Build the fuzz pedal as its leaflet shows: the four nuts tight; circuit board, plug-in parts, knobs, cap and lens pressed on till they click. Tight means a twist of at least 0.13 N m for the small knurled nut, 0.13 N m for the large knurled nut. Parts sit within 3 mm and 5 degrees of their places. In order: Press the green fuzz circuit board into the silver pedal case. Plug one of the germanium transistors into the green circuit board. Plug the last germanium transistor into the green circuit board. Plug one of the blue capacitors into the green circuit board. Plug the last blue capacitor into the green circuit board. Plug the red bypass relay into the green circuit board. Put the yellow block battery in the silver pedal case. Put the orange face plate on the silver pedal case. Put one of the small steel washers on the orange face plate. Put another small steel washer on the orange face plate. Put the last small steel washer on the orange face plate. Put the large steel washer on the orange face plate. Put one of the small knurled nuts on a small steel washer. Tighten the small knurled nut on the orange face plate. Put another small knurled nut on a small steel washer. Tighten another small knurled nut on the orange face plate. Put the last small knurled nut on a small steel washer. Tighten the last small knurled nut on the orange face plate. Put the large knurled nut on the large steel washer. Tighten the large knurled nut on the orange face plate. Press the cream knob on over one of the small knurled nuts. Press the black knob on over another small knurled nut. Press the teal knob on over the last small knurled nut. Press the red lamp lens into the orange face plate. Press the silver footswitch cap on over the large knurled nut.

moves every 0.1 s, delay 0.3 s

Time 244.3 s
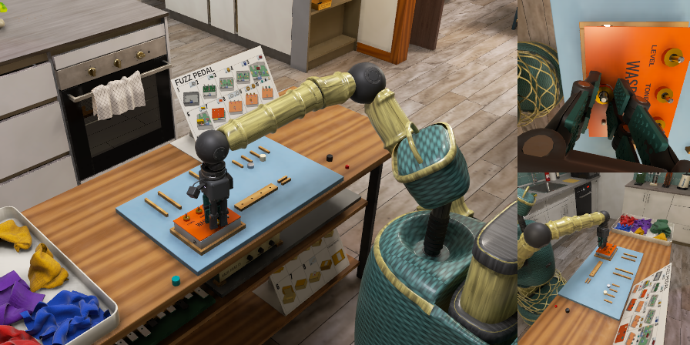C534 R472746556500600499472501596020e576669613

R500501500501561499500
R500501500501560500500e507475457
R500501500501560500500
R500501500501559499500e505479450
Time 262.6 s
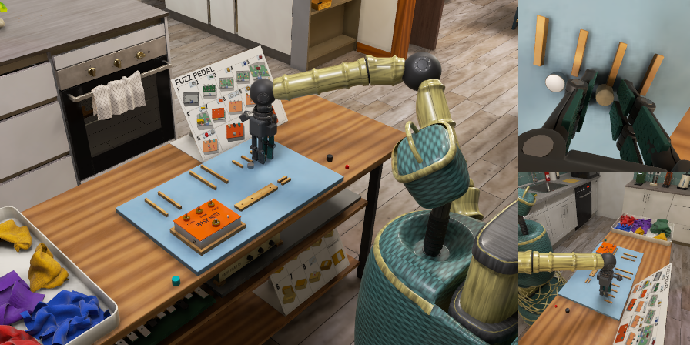C534 R503756655500600500570500572026e621676645

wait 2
R500487499
R497475496
R488475479e490490489
R476485461e478490485
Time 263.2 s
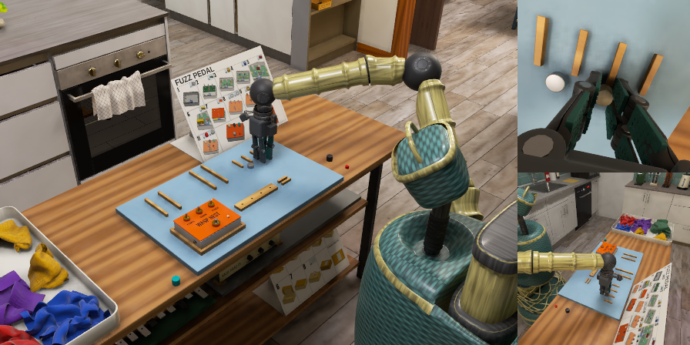C534 R503756655500600500570500572018e622676644

R468490448e469488480
R464490442e464487477
R463491441e463488475
R463492441e462490474
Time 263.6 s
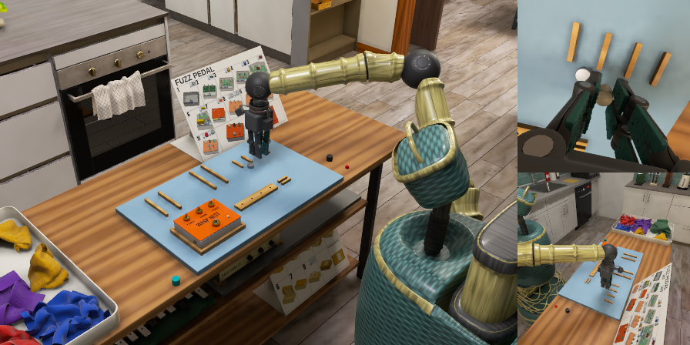C534 R498748646500600500570500572018e617672640

R463492440e462492473
R463492440e462494471
R463493441e461496469
R464492442e462497468
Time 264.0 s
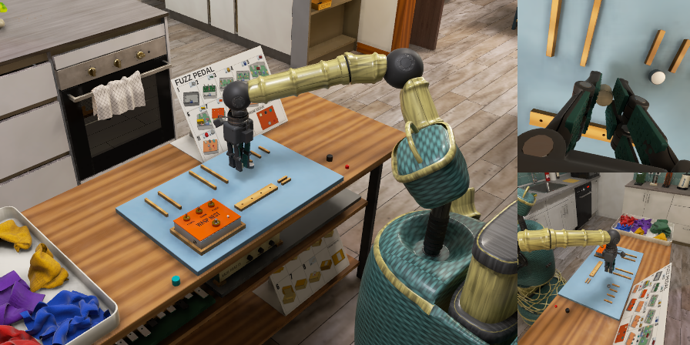C534 R483744621500600500570499572018e601667629

R464492442e462498467
R465492444e463501466
R467494449e466503467
R471495455e470504471
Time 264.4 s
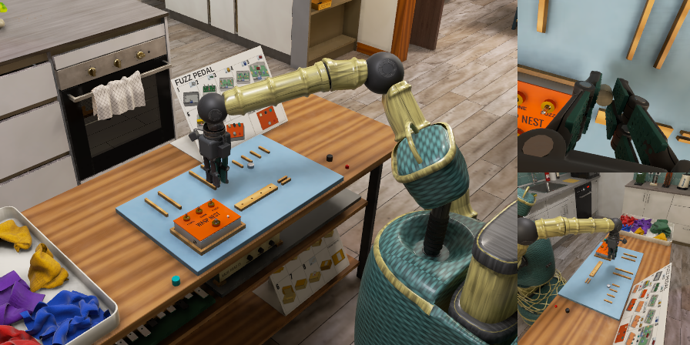C534 R466740592500600500570499572018e581664611

R477495464e476503476
R482497471e481503481
R489501481e488503488
R494506490e492504494
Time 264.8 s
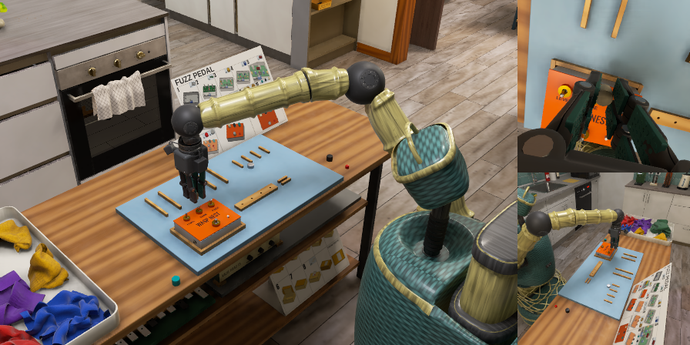C534 R452737571500600500570499572018e567666598

R497505496e496503499
hold
hold
hold
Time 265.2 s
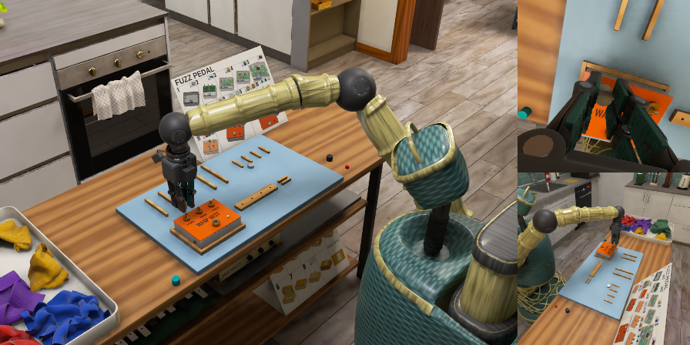C534 R448738564500600500570500572018e563667594

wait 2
R503500497
R506500494
R507499494
R505500495
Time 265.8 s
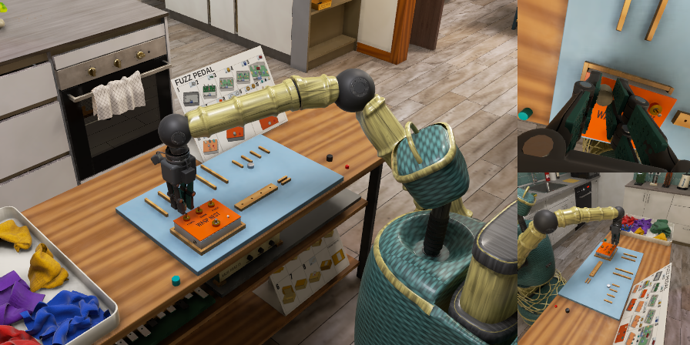C534 R448738564500600500570500572018e564667594

R503503498
R501505499
R500507500
R500509500
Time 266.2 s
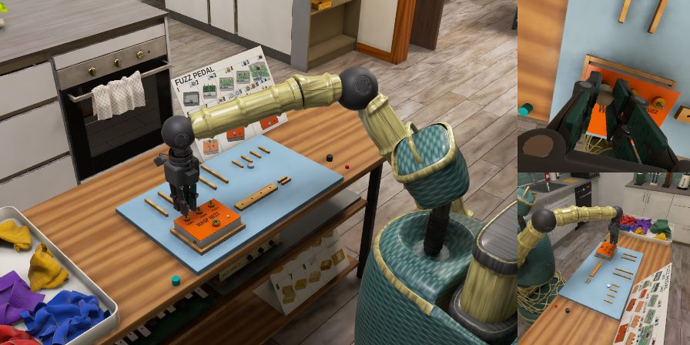C534 R450739561500600500570500572018e565665594

R500511500
R500510500
R500506500
hold
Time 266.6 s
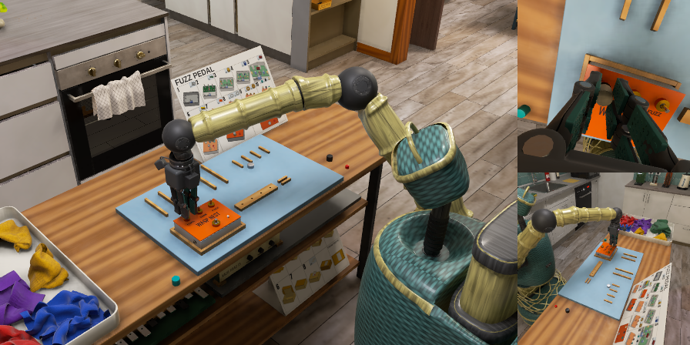C534 R450741561500600500570500572018e565666594

hold
R500502500
R500501500500500500514
R500501500500500500510
R500500500
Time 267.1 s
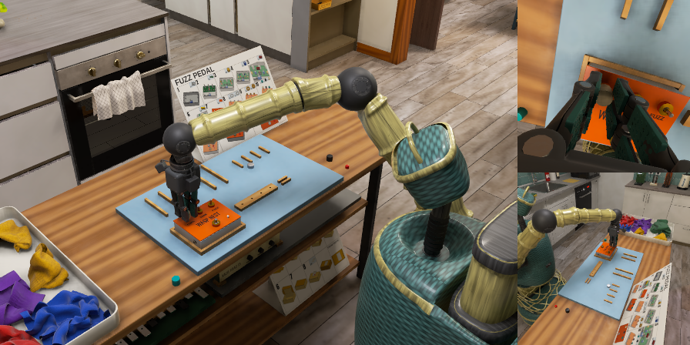C534 R450743561500600500570500572018e565666594

hold
R500497500
R500486500e501499500
R503475502e506496501
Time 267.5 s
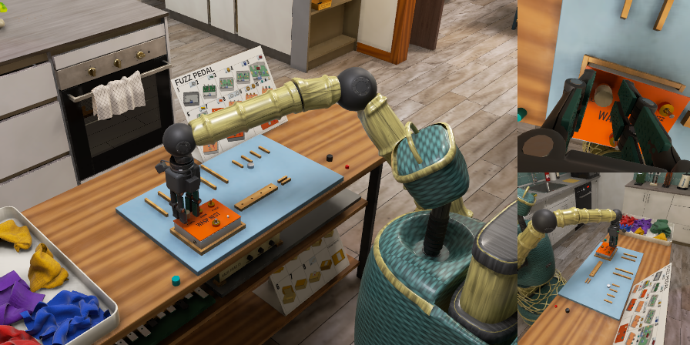C534 R451744561500600500570500572032e565666594

R516475514e518490509
R531484528500500500508e532487520
R543495539e543487530
R550504544e548490536
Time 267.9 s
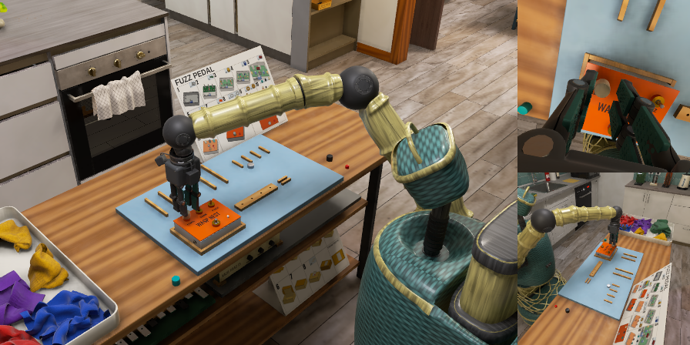C534 R453736564500600500570500572028e569664596

R552508545500500499500e550493536
R553509545e551496534
R553509546e552498533
R553508547e553501531
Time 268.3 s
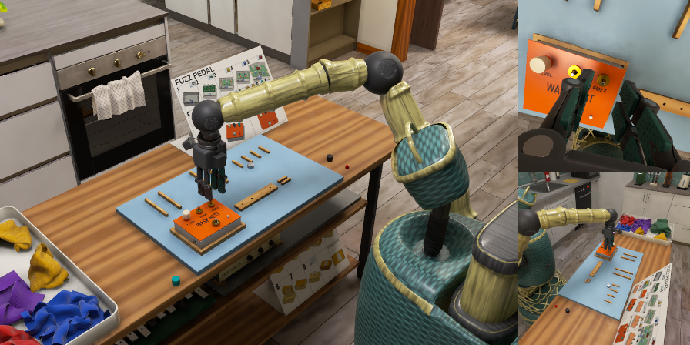C534 R470736579499600500570500572036e583660607

R552508546e552503528
R551509545e552506527
R551508547e552509525
R551508547e553512523
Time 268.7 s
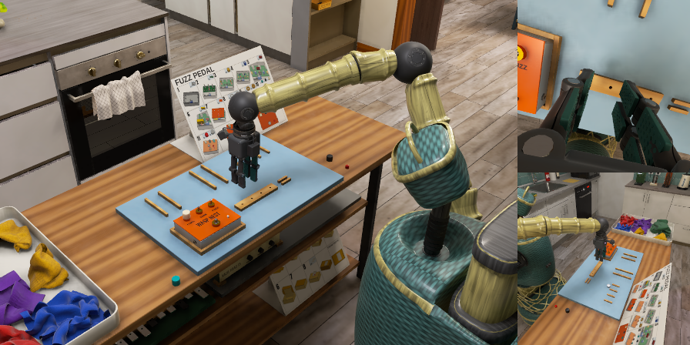C534 R495740602499600500570501572036e612659624

R552509547e554514522
R551508547e554515520
R552508547e554518518
R552508547e554520515
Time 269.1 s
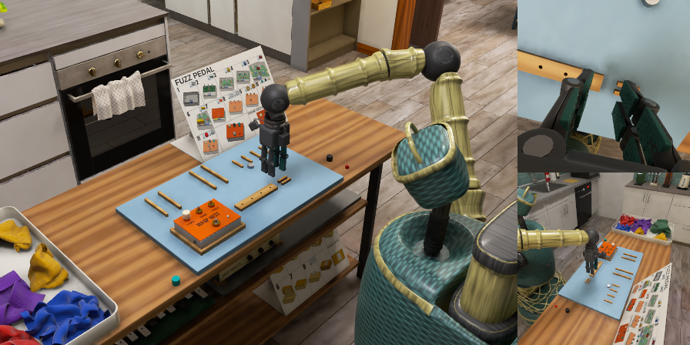C534 R517744622499600500570501572036e635664635

R551509546e552522513
R549508544e549523511
R545507541e544522509
R539506536e537520506
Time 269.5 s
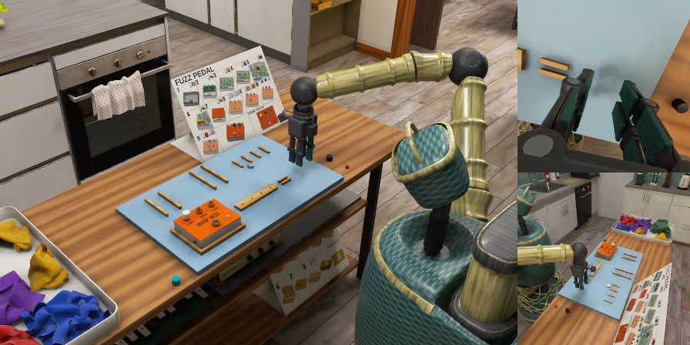C534 R537747640499600500570501572036e653671641

R531505529e528517504
R524505523e521514503
R516506516
R508507508
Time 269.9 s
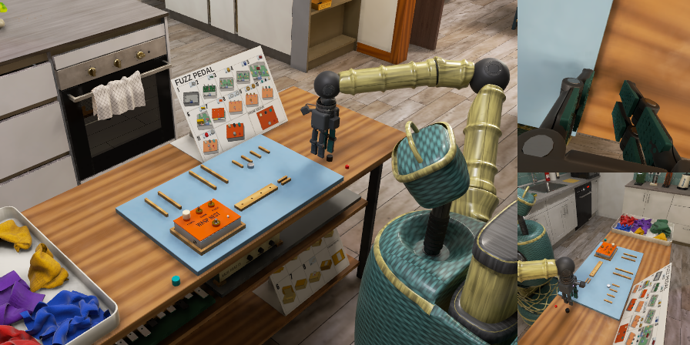C534 R556750658499600500570501572036e676683646

R502505503
hold
R500500500
hold
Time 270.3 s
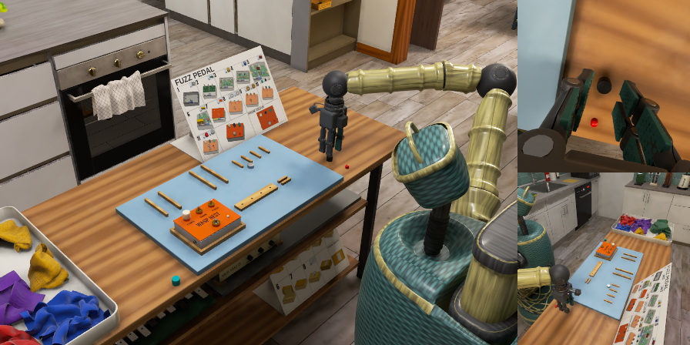C534 R561753662500600500570500572036e680686647

R500501499500500500493
R500509499
R500517499
R500518499
R500513499
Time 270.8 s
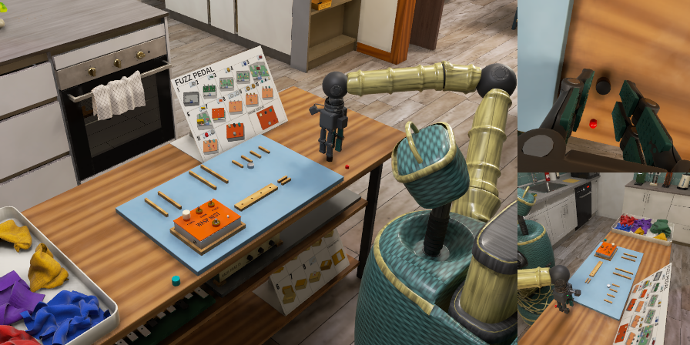C534 R561755662500600500570500572029e680686647

R500507499
R500503500
hold
R500499500500500500471
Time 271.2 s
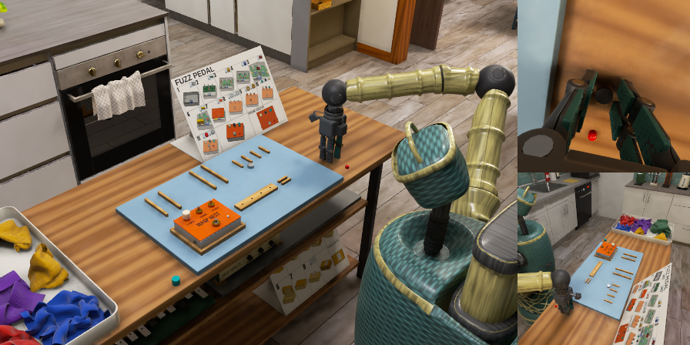C534 R561761662500600500570500572029e680687648

hold
hold
hold
hold
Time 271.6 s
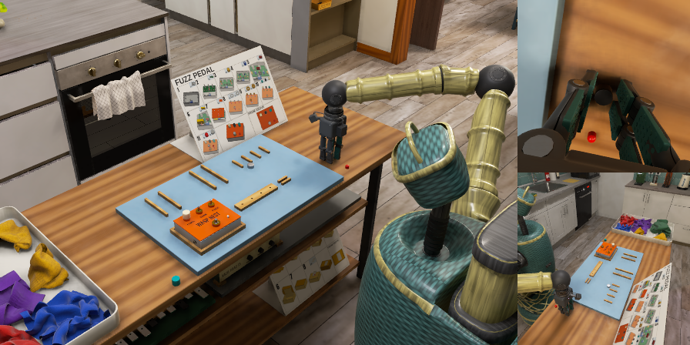C534 R561761662500600500570500572018e680687648

hold
R497489497e498499500
R492480493
R479481483
R466487472e467478495
R456490463e457476494
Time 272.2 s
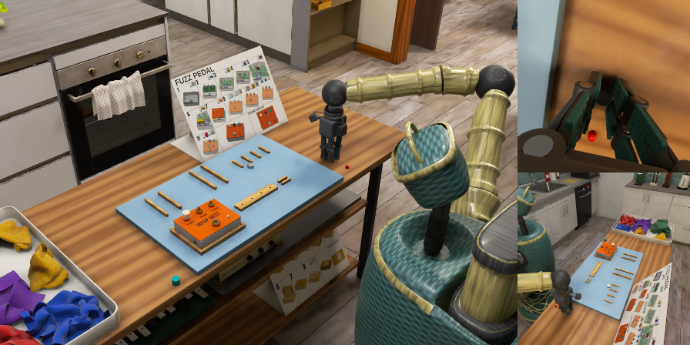C534 R560758661500600500570500572018e679686648

R452490459e453476492
R450489458e450477489
R449490458e449478488
R449489458e449480486
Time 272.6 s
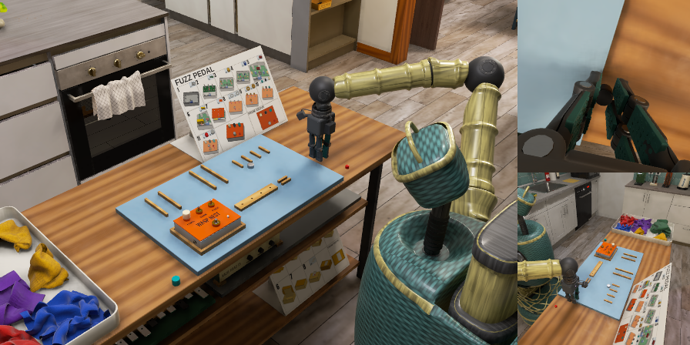C534 R545752649501600500570499572018e661676645

R449489458e449483485
R450490458e449485483
R450489458e449487481
R450489458e449489480
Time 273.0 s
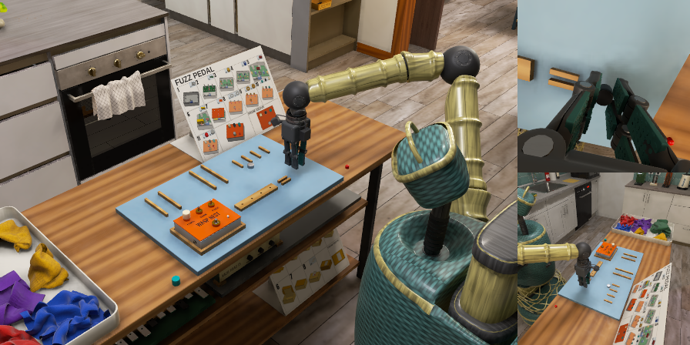C534 R524748631501600500570499572018e639667638

R450489458e450491478
R450488458e450493476
R449488457e450495474
R449489458e450497473
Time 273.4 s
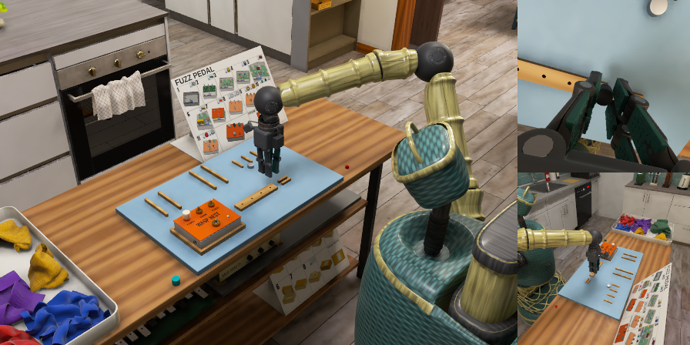C534 R503743612501600500570499572018e616662629

R450489459e451500472
R452490460e454502472
R454491462e456504471
R459492465e461505473
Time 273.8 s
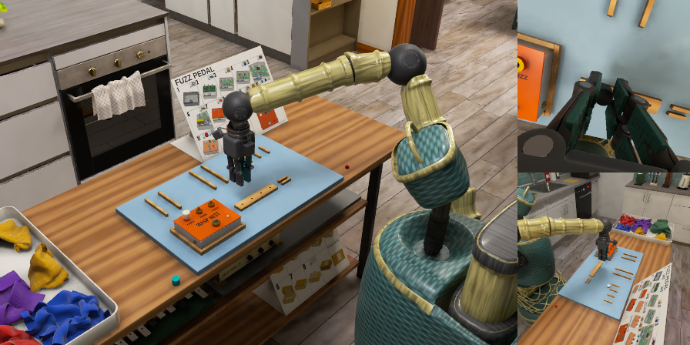C534 R481739594501600500570499572018e595660617

R465493470e467506476
R472499477e474506482
R479506483e480506488
R489510491e489505495
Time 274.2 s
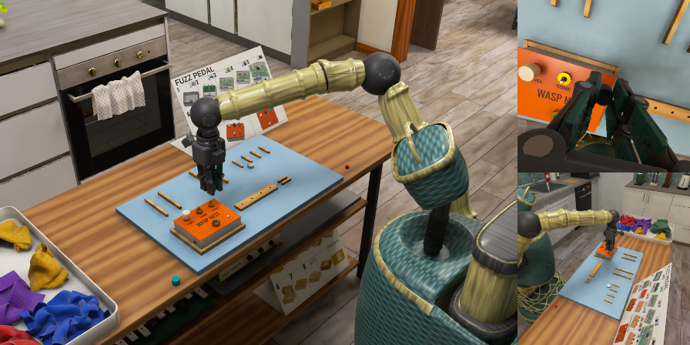C534 R463735578501600500570499572018e577662605

R496510497
R500507500
hold
hold
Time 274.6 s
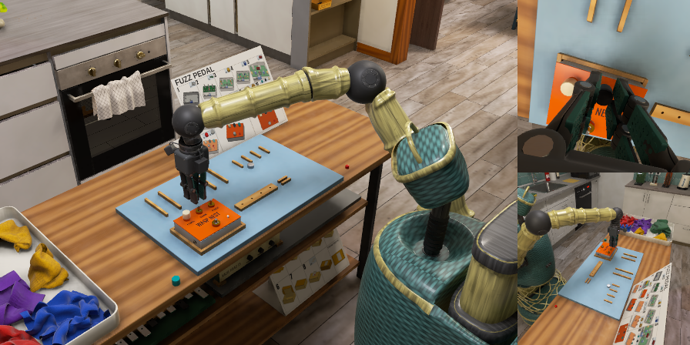C534 R456737572500600500570500572018e571665601

hold
hold
R503500496
R506500493
R507499493
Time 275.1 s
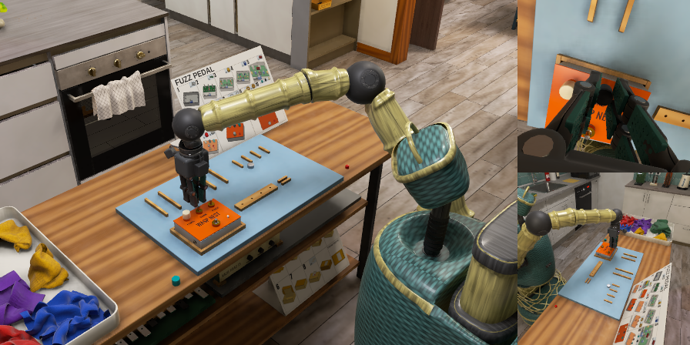C534 R456739572500600500570500572018e571665601

R506500495
R503503497
R501505498
R500508499
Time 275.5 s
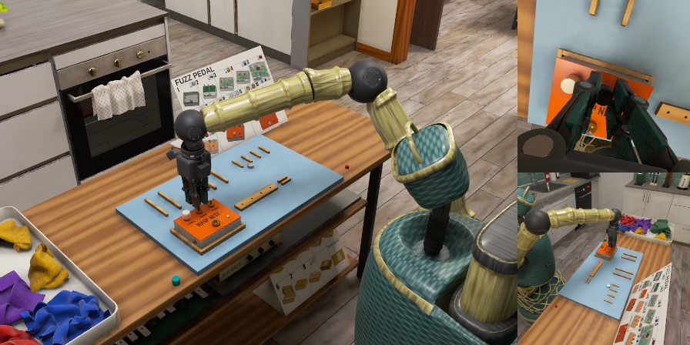C534 R458739570500600500570500572018e573663601

R500509500
R500510500
R500509500e498504504
R500506500
